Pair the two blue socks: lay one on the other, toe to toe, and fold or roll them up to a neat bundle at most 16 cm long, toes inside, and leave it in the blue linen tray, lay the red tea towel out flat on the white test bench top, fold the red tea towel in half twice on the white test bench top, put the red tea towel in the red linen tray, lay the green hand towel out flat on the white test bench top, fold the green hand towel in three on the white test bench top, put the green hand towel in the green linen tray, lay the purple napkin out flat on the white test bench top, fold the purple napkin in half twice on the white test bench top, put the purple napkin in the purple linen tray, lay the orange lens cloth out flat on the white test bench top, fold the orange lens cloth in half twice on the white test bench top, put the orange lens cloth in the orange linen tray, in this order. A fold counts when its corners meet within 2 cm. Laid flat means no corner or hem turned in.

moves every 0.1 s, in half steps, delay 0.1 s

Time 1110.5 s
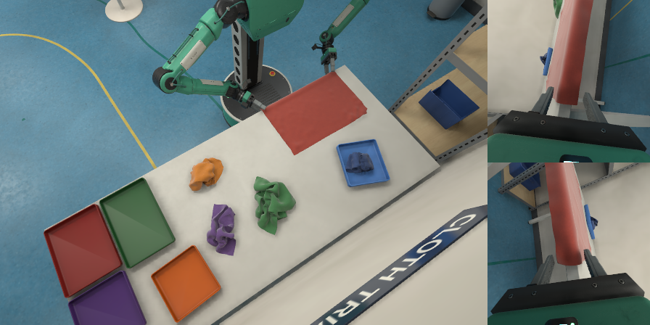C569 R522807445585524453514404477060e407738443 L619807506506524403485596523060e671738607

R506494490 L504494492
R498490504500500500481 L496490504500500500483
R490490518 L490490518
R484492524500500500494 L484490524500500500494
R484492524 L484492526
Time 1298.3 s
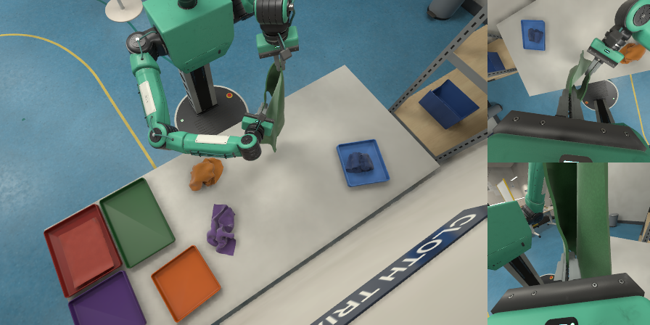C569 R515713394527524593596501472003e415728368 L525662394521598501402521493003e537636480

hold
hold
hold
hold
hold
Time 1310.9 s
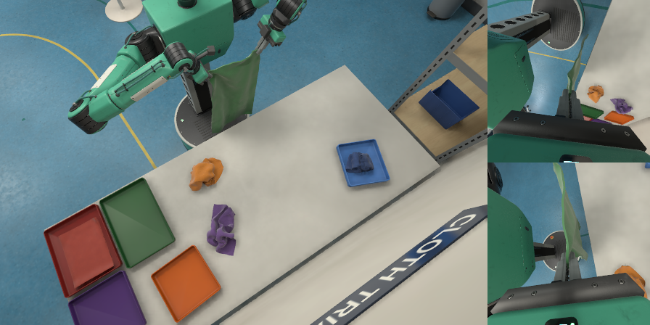C569 R461708425532587538552518417003e363688368 L509708454452587488552517416003e580664542

R498498500
hold
hold
hold
hold
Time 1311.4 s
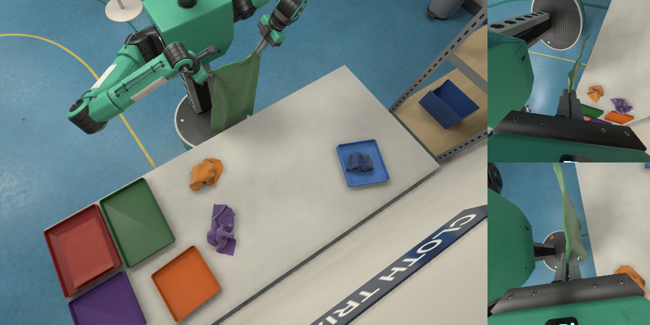C569 R461708424532587538552518417003e363688368 L508708454452587488552517416003e579664542

hold
hold
hold
hold
hold
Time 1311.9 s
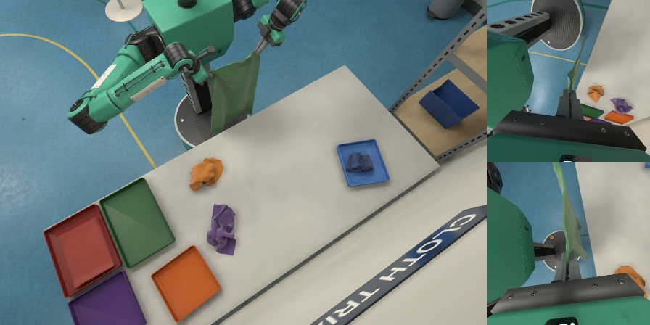C569 R461708424532587538552518417003e363688368 L508708454452587488552517416003e579664542

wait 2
R502508494502500500500 L504508494502498500500
R508520486502500502500 L510520486
R514532474502502502500 L516534476502500502500
R518540466502502502500 L520542470504500502500
R520542464504500502500 L522544466
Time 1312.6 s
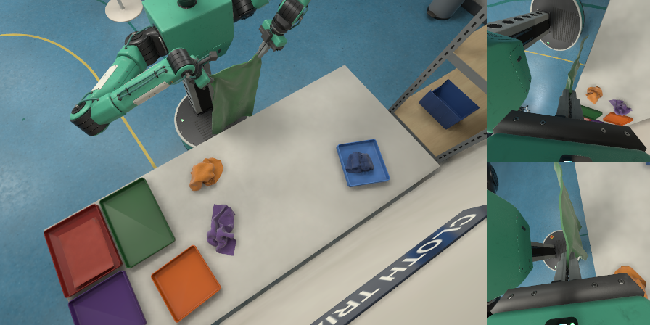C569 R463713420531587539552519417003e363693367 L511713450451587489552519417003e581666538

R520542462504500502500e508524494 L522542466502500502500
R522536462 L524538464504500502500
R524534460502502502500 L526534460504498502500
R526532458504502502500 L526534458504498502500e500506458
R526532458504500502500 L526534458504500502500e500506458
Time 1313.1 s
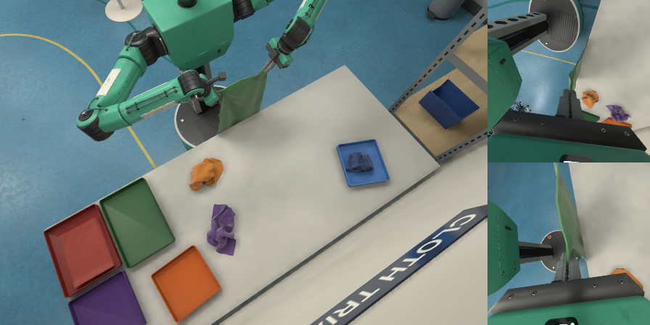C569 R470724409529586542552523418003e366700365 L518724440450586492552523417003e583668528

R526532458504500502500 L526534458504500502500e506518454
R526532458 L526532458e512534454
R526534460502502502500 L526534460504498502500e510534456
R524536460504500504500 L526534460e506524454
R524536460 L524536460504500502500e502518454
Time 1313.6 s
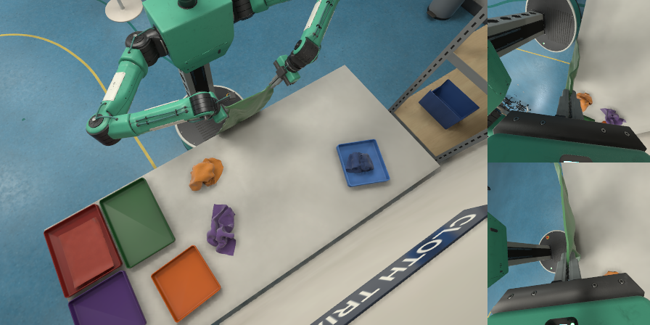C569 R477732399527585545551527418003e371704364 L525733429448585495551526418003e584673519

R524536462504500502500 L522536460504500502500e498518452
R524538462504502502500 L524536460504500502500e498520454
R524536460504502502500 L524534460502500502500e498520454
R524536460 L524536460502498502500e500530454
R524538462502500502500 L524540462504498502500e504546456
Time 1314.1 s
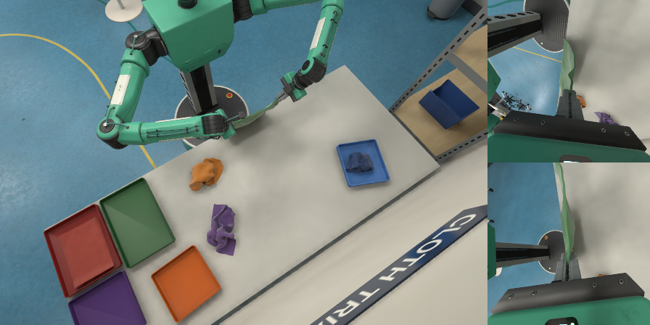C569 R484744387525584549551532420003e378710363 L533744416446584498550530419003e584680505

R524540462504500502500 L524540464504500502500e502546454
R522540462504500502500 L524540464504500502500e496536454
R520542464504502502500 L522540464504500502500e492530454
R520542464502502504500 L520540464504500502500e490530452
R522540464502500502500 L520540464504498502500e488530452
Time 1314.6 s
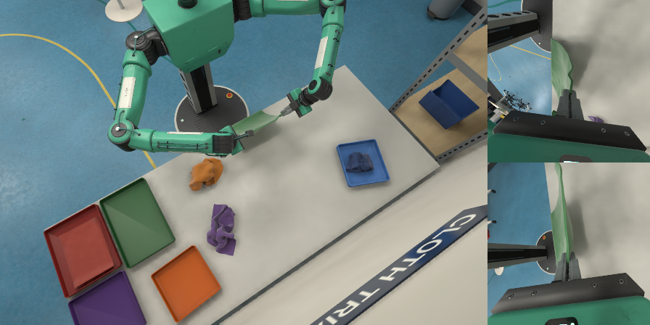C569 R490754377524582551550535421003e385715362 L539754407444583501550534420003e584688497

R524542464504500502500 L522542464504498502500e486532452
R522544466504500502500 L522542466502500502500e486534452
R520542466502500502500 L524542466502500502500e484534452
R520544468502500502500 L522544468504500502500
R520546468504502502500 L518546468504500502500e482552452
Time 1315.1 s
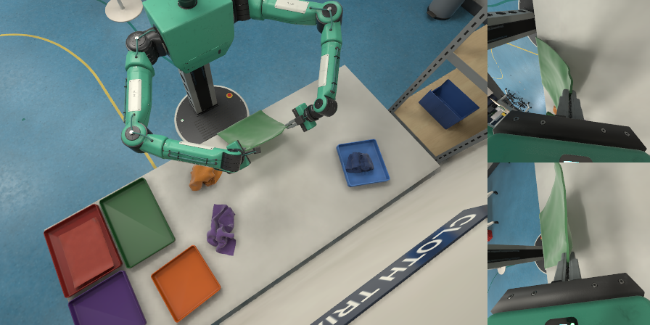C569 R497767366521581554549539422003e396722363 L546767396442582504549538422003e580698483

R520548470504502504500 L518548470504500502500e484564456
R518550472504500504500 L518550474504498502500
R516548474 L518552474504498502500
R514550476502500502500 L516550474504500502500
R512538480502502502500 L510538478
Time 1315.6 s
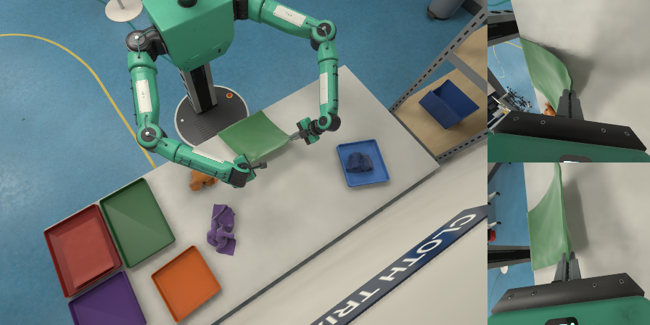C569 R502781358520580557548543424003e408727366 L551781388440580507548543424003e575711473

R508528486 L508528486502500500500
R504512494500500500500 L504512494
L500502500
hold
hold
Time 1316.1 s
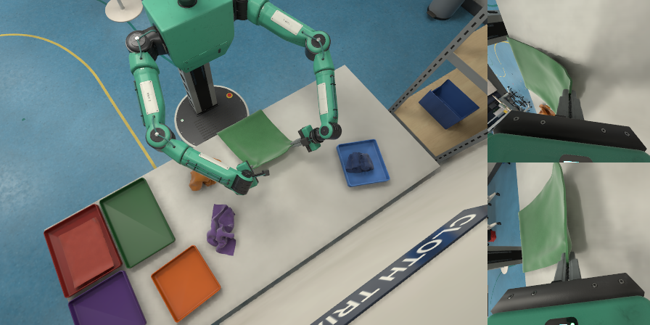C569 R504786355519579558548544424003e411730368 L553786385440580508548544424003e573715469

hold
R498498502502500500500
hold
hold
hold
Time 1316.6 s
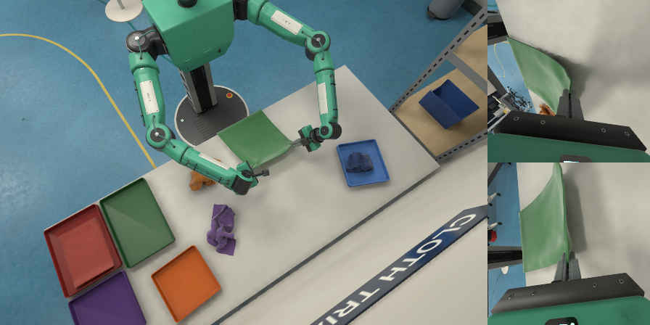C569 R504786355519579558548544424003e412730368 L553786385440580508548544424003e573715469

hold
hold
hold
hold
hold
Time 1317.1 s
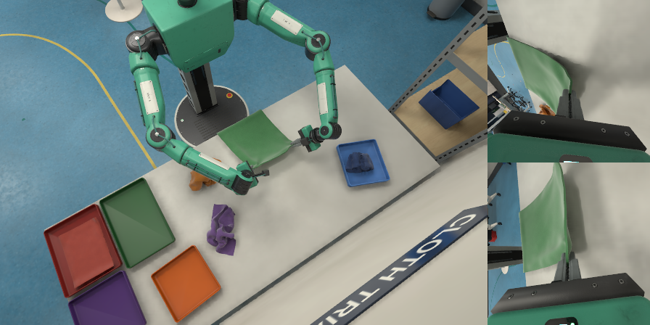C569 R504786355519579558548544424003e412730368 L553786385440580508548544424003e573715469

hold
hold
hold
hold
hold
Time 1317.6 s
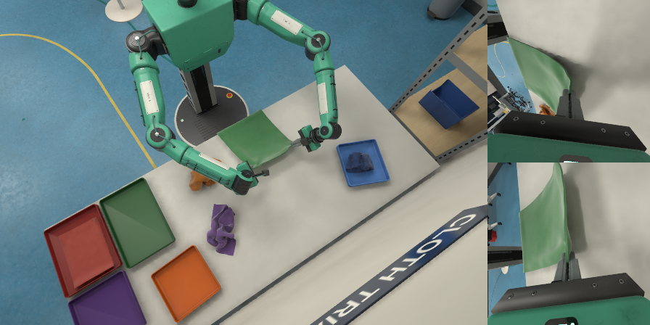C569 R504786355519579558548544424003e412730368 L553786385440580508548544424003e573715469

hold
hold
hold
hold
hold
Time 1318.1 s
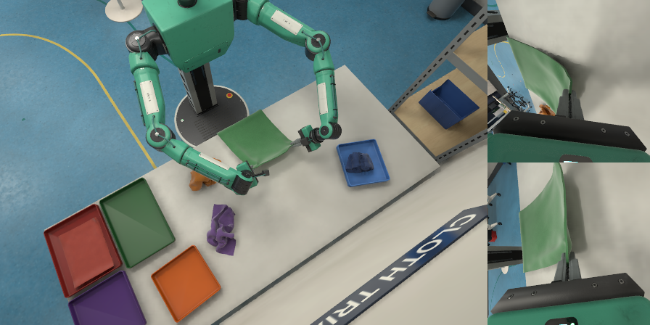C569 R504786355519579558548544424003e412730368 L553786385440580508548544424003e573715469

hold
hold
hold
hold
hold
B502500500
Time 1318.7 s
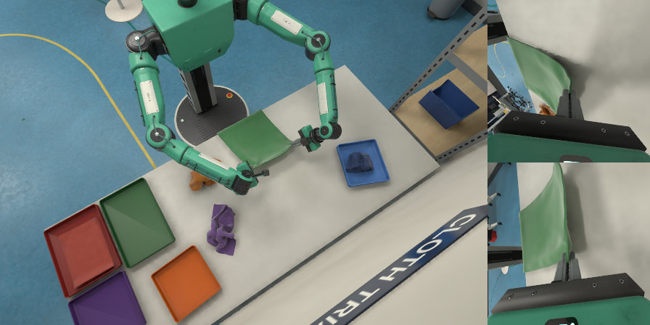C569 R504786355519579558548544424003e412730368 L553786385440580508548544424003e573715469

B509500500
B520500500
B531500500
B539500501
B544500501
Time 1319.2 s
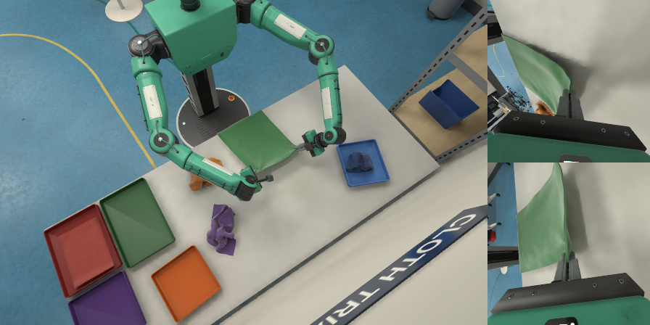C569 R509786347519579558548544424003e416730361 L558786377440580508548543424003e576715462

R498496502 B545500500
B544500500
B540500501
B533500501
B523500500
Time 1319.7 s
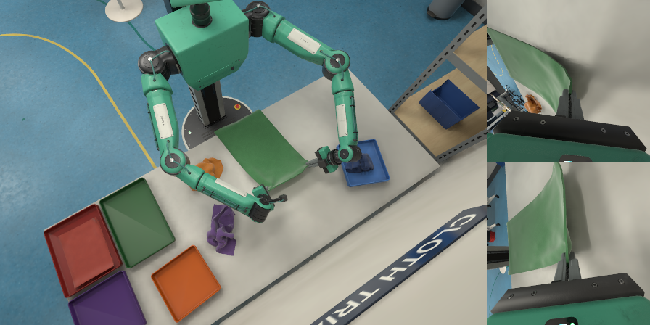C569 R523786326519579558548545424003e430730339 L571787356440580508548544424003e591714441

L496496506 B512500500
hold
hold
hold
hold
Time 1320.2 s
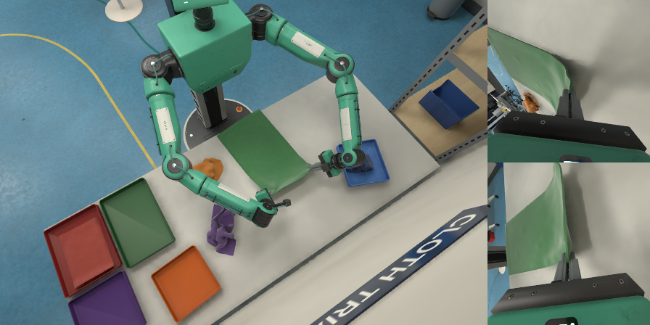C569 R524786324519579558548544424003e432730336 L573786354440580508548543424003e593714439

hold
hold
hold
hold
hold
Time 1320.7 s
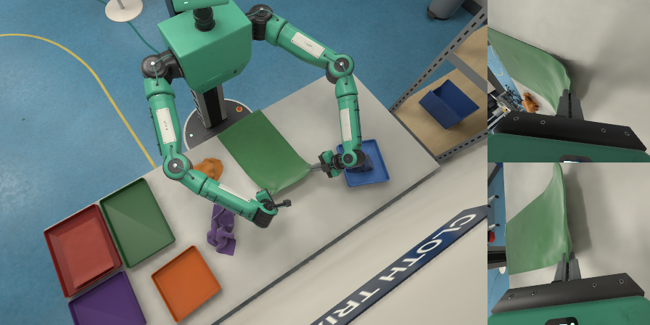C569 R524786324519579558548544424003e432730336 L573786354440580508548544424003e592715439

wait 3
R498502500 L498502498
R498506496 L498506494
R496512492502500502500 L498512490502500502500
R496514490 L498512486
R496516488502500502500 L498514484504500502500
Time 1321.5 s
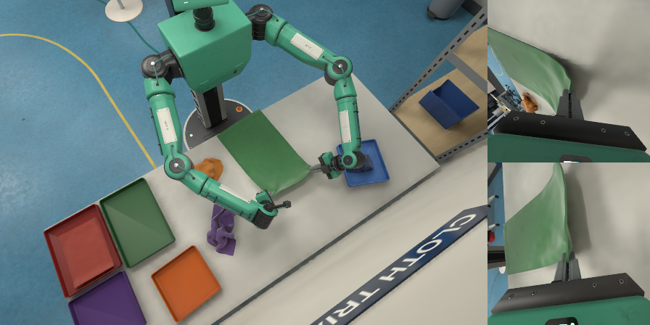C569 R524788322518579559548545425003e434731337 L573788352439579508548544424003e590717435

R496514488 L498514484
R496514488502500502500 L498514484502500502500
R496516488 L498514484502500502500
R496516490502500502500 L498516486
R496516490502500502500 L500514486502500500500
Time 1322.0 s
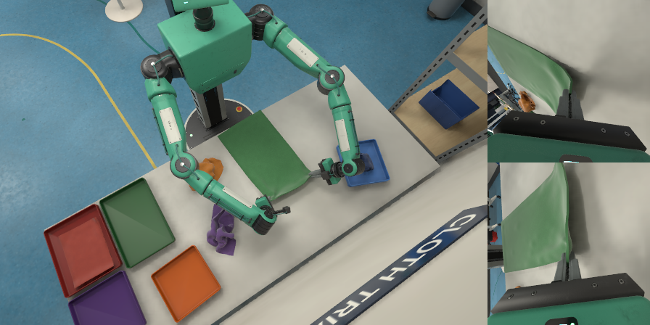C569 R523793318517578560547547425003e439733339 L573793347438578510547547425003e582723427

R496516488502502502500 L500516486
R498516490504500502500 L498514486502500500500
R496512494 L498512490
R498506498502500502500 L498508496502500502500
R496502500
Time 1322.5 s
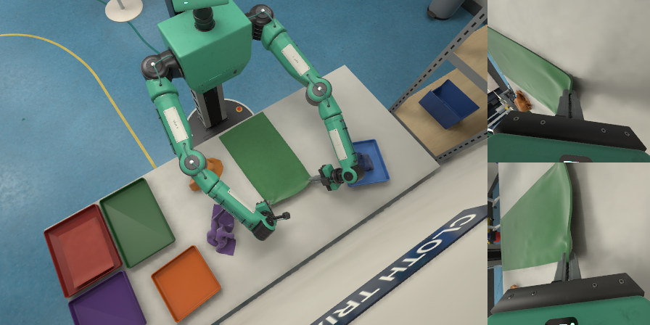C569 R523798315516577562546550427003e446735343 L574797342438577511547548426003e566731416

L490498508
Le504500502
Le506500504
L496496510500500500500
hold
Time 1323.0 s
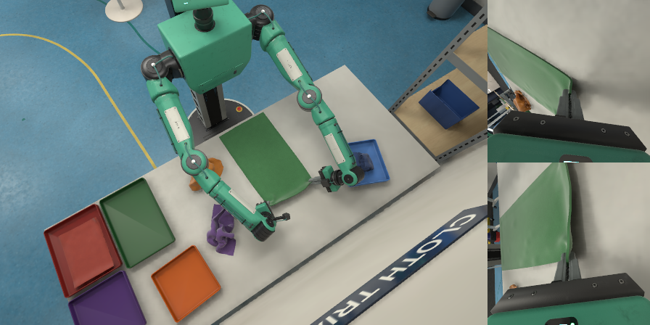C569 R523798315516577562546550427003e447735343 L574798342437577512546549426003e564732415

hold
hold
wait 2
R496496506
hold
hold
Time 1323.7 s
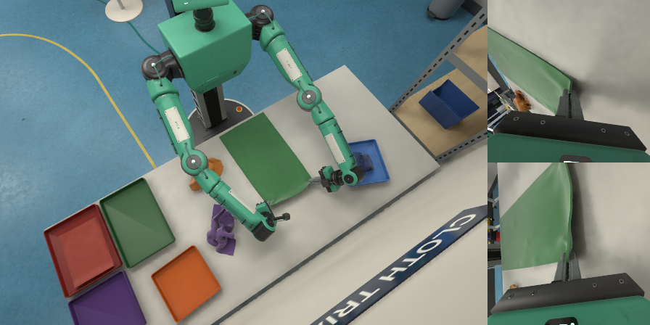C569 R523798315516577562546550427003e446735343 L574798341437577511546548426003e563732415

hold
R498498504500500500514 L496496510498500500514
R496496502498500498519 L498494510498500498519
R496494500496500496500 L502492508496500496500
R494492496492500496504 L506492506492500496504
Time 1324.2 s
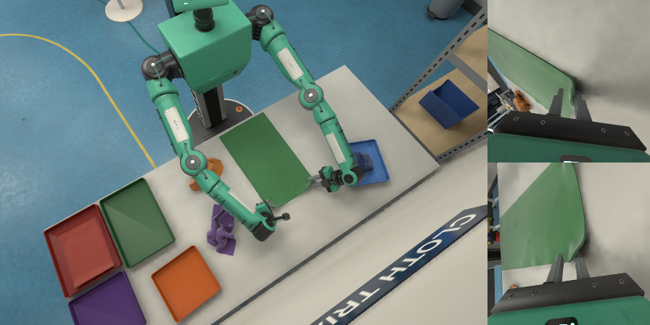C569 R523798315517577562547549426022e444735342 L574798341438578511547547425022e569729418

R494488490490500494500 L510488504490500494500e530490520
R494484484488500492500 L516482504488498492500
R494476482488500492500 L518474502488498492500
R494468482486500492504e478478488 L518466500486500492504
R494456490486500490500e466470484 L508454500484500492500
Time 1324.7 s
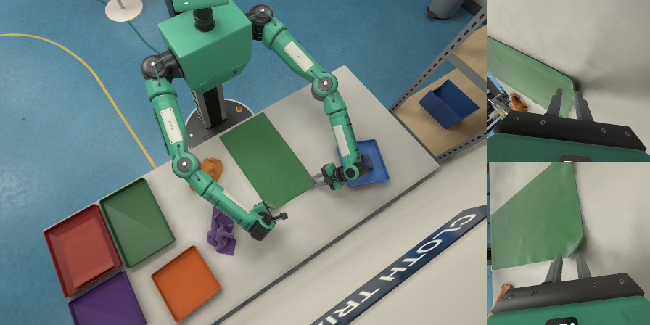C569 R522794311522581554549539422030e436731338 L578794341443582503550537421030e581721426

R496448500486500490500e460472484 L500448504484500490500
R496460508488500494500 L496460508486504490500
R496474510494500496500 L492476510488510492500
R492480512496500496500 L490482514486516492500
R490478516494500496500 L488478518484520490500
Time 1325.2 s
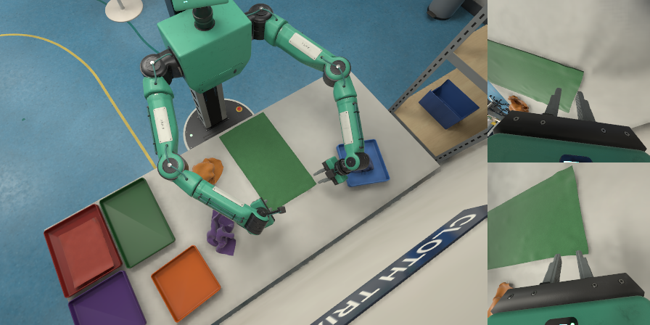C569 R521784311527585546551527419030e426726334 L578784342450586494548522415030e590711436

R488474518494500496500 L488472520482522486500
R490472520494500496505 L486472520480522486505
R490474518494500496500 L488474520480524486500
R488478518494500496497 L488476520480524488500
R488480518494500496500 L488478520482524488497
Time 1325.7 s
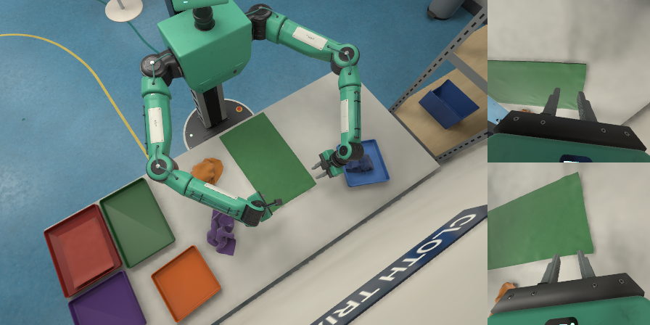C569 R519778315530587540552521417034e416724332 L575778347459591488530501405035e597704445

R486482520494500496500 L488482524484524490500
R484484522 L486486526486526490500
R482488526498500498500e474492498 L486492528488528490500
R480492526498500498500 L488494528490530492500
R480494526498500498500 L486494528490530492500e506494516
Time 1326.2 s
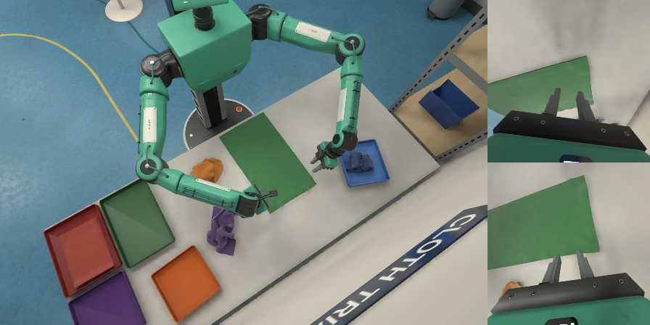C569 R515775320532587537552516416032e410722332 L572775352465592484508486401032e600701452

R480492526498500498500 L486492530488530492500e508492518
R480492526498500498500 L486492530488530492500e508496518
R480490526498500498500 L488492530488528492500e508498516
R480494526498500498500 L488494530490528492500
R482492524498500498500 L486492528488530492500
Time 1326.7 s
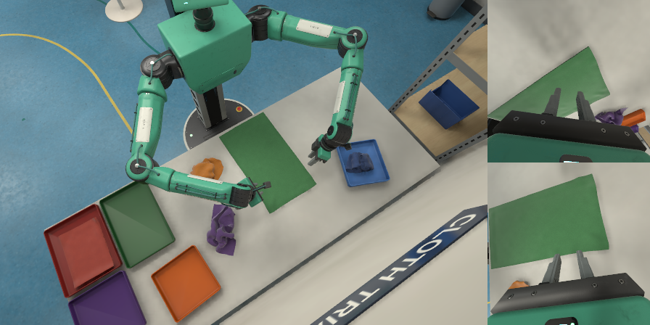C569 R510773327534587535552513416032e400721332 L569774361468593484477476406032e603699459

R480496524498498498500 L486494530488530492500
R480496526498498500500 L486496530488530492500
R482496526498500500500 L488496528490526492500
R488496516 L492498518494516494500
L496498506498506498500
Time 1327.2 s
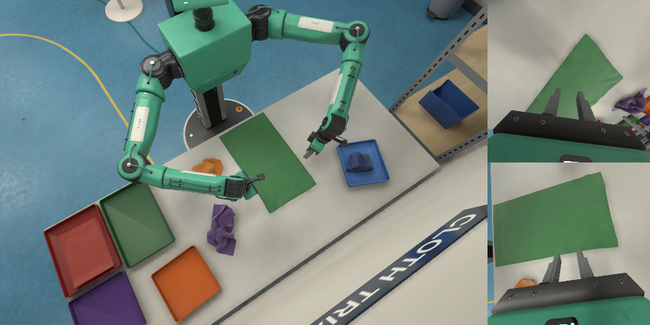C569 R505772333535588533553511416032e394721332 L565773368470594482452469418032e606699465

hold
hold
hold
hold
R500498502
R500498500
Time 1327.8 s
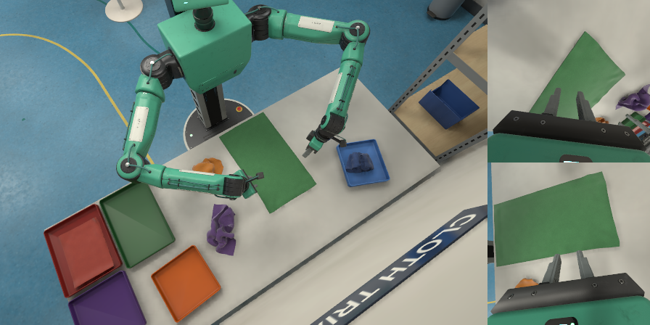C569 R505772333535588533553511416032e394721332 L565773368470594482451469419032e606699465

L500498502
hold
hold
hold
R492498510498500498500e494494500 L496498510496512496500
R484500520 L492498518490526494500
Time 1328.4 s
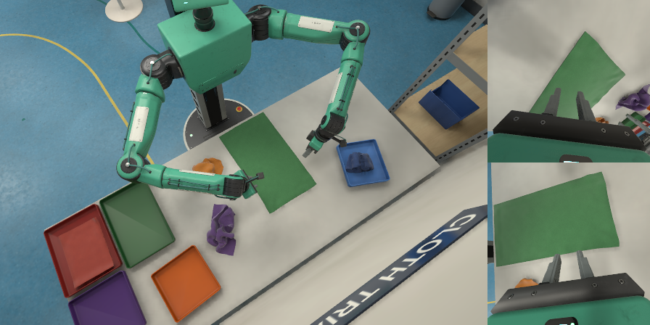C569 R505772333535588533553511416032e394721332 L565773368470594482450469419032e606699465

R478500524 L486498524488530494500e504500512
R480500526498500500505 L484498528490530494500
R480502526 L486500528490530494500
R480504526498500498497 L486502528490530494505
R482502526 L484502528490530494500
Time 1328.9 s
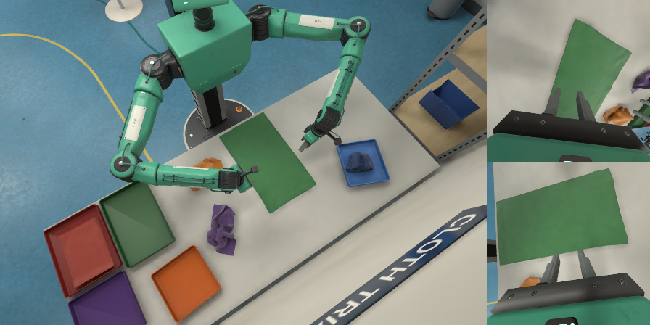C569 R499773340536588531553508416034e387720333 L562773375471594481427465442037e608699471

R480502526 L484502528490532494497
R480502526 L484504528490532496500
R480504526498500500500 L486504528490530496500
R482502526 L486502528488530494500e504502518
R480502528498500498505 L486502528488530494500e504500516
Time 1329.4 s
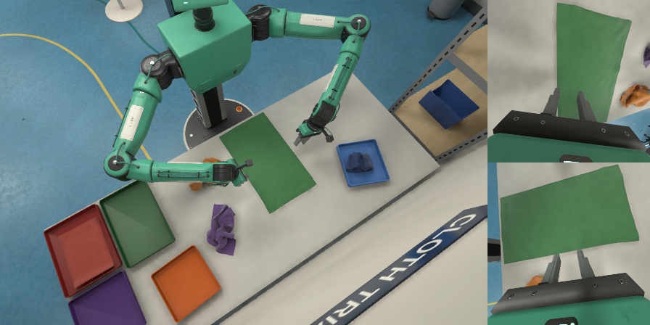C569 R495774346536588530553507415034e382721334 L558774381470593480413465466034e609701476

R480502526 L486502528490530494500
R480504526500500500497 L484502528490530494504
R480506526500498500500 L484504528490530494500
R480504524 L486502528490530496500
R482504526498500498500 L484502528490532496500
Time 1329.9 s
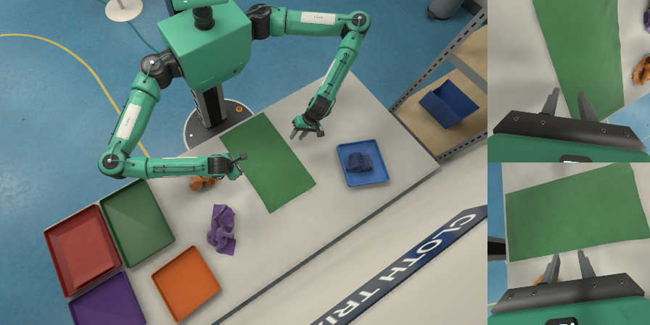C569 R489776353537588529553506416036e376721336 L554775389469593480405468498038e610703482

R482506528 L484504528490530494500
R482506526498500500500 L484504528490530494500
R482506526498500500505 L484506528488530496503
R484508526 L484506528486530496500e502504520
R484508528498500498497e488498504 L484508530486530496496
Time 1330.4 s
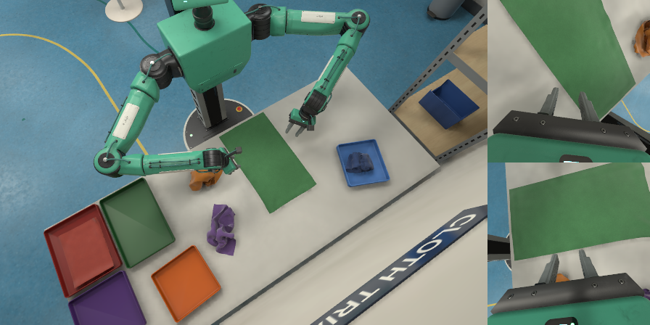C569 R485778359538588528553504415041e372721338 L551777396468592479407473525041e611705486

R482506526 L484508530488528496500
R482506526 L484508528488528496500
R482510526498500500500 L484508528486530496500
R484508524 L484508528486530496500
R484506526 L484508528486530496500
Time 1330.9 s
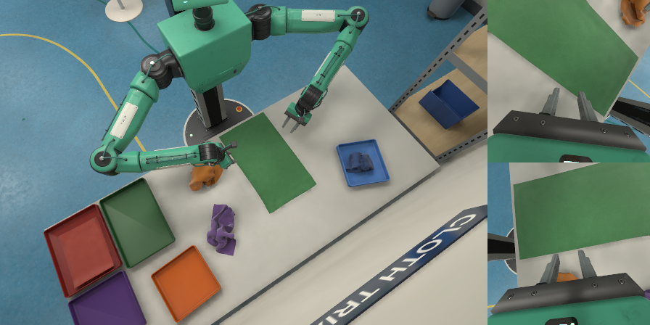C569 R480780366539588526553502415038e367722339 L546780404465591476418483555037e612707494

R484508528498500498505 L484508528486530496505
R482510526 L486508528486528496500
R482508526 L484508528486528494503
R486506520500500500497 L484510528488528494500
R490504516 L482510528488528496500
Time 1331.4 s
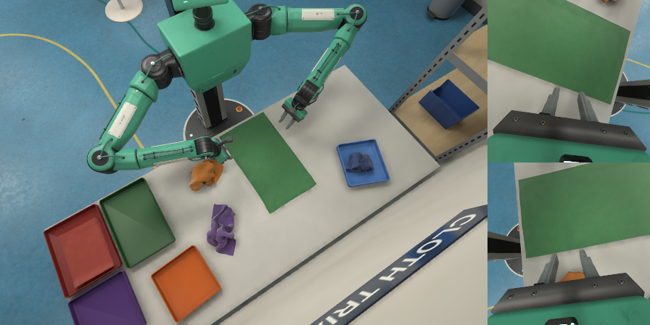C569 R476783373540588525553501415042e364723341 L542782411462589475436495577040e612710500

R494502508 L486508522490524498500
L490504518492518498500
hold
hold
hold
